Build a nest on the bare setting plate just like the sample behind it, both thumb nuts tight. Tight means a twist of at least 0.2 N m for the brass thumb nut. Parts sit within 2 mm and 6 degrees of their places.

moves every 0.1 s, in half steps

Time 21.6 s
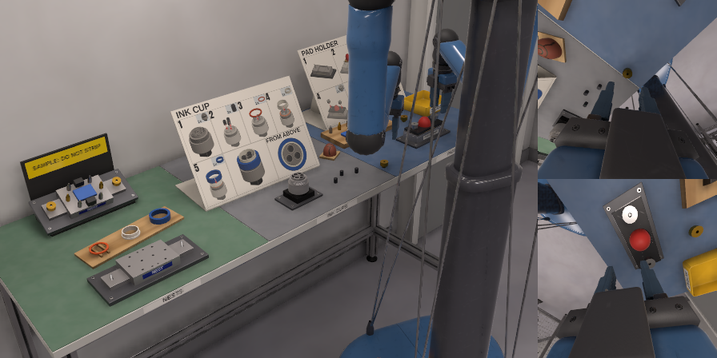C530 R634718728500600500460500592046e659682655 L583719683500600500593500463046e557682611

hold
R488500522500496500500 L498500496500498500500
R474500544500492500500 L494500492500490500500
R464500559500488500500 L494500495500454500500
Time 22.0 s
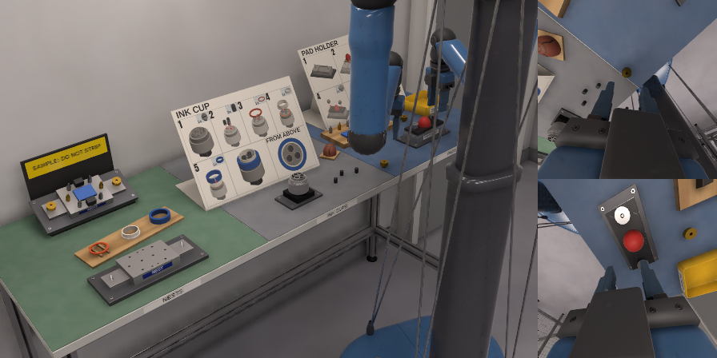C530 R633718732500600500458500591046e658681660 L583719682500600500594500465046e557681610

R458500567500486500500 L496500499500418500500
R457500575500484500500 L500500500500402500500
R459500576500484500500 L503500500500398500500
R457500575501484501500 L503500500500398500500
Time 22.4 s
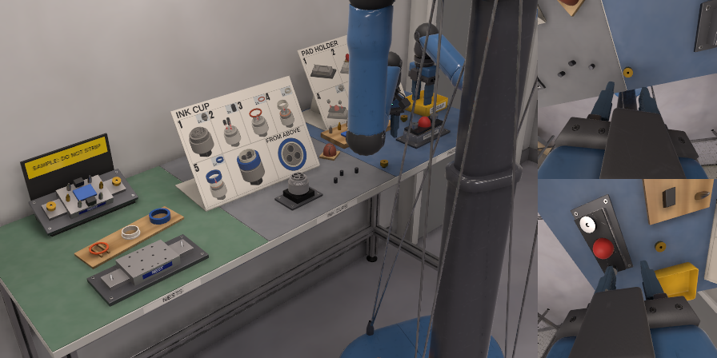C530 R623719749500600499447501585046e651677676 L582719682500600500594500535046e557681609

R457504572501484501500 L500500500500400500500
R464518562500488500500 L499498499500400500500
R470534551500490500500 L499502499499406499500
R481552534503492500500 L500518500499442499500
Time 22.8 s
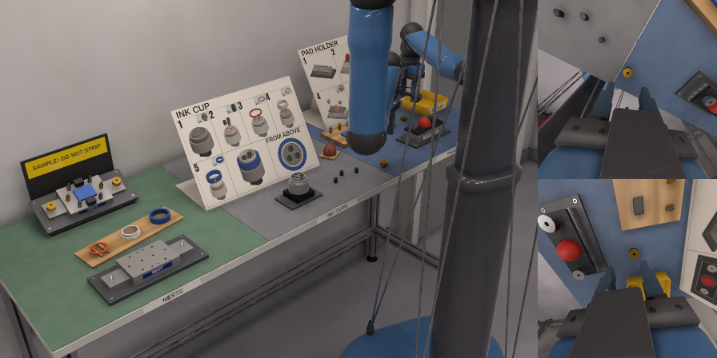C530 R615723763500600499439501579046e645671690 L582719682500600500545500589046e557681609

R490564518 L500536500500480500500
R497560506501500501500 L501554499
R500546500 L501564499
R501526499 L501558499
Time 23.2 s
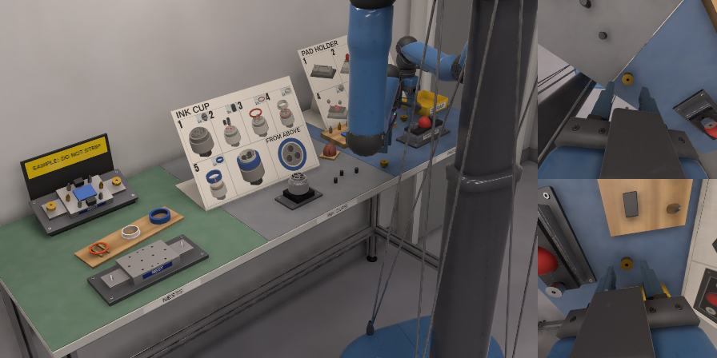C530 R613735765500600499438501578046e644670692 L582728682500600499536501593046e556681607

R501510499 L500544500
L500526500
L500512500
R500500500
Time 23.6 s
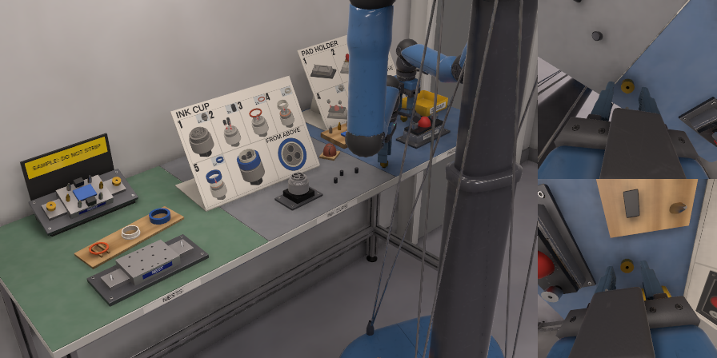C530 R613737765500600500438500578046e644670692 L582737682500600499537500593046e556681607

hold
hold
R501510501 L500510500
R503522500 L503522500
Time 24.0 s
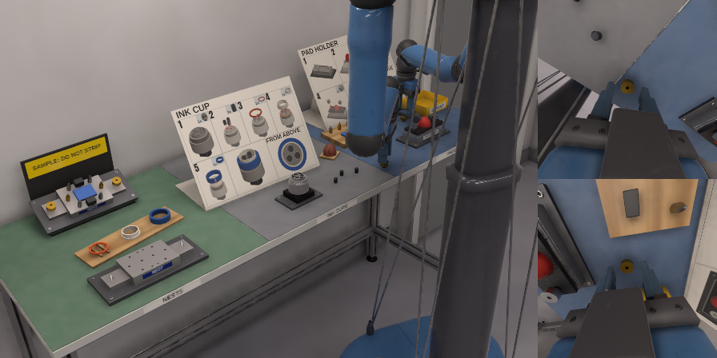C530 R613738765500600500438500578046e644670692 L583738682500600500537500593046e556681607

R503528500 L503526500
R501526501 L501524501
R501516501 L500516500
R500506500 L500508500
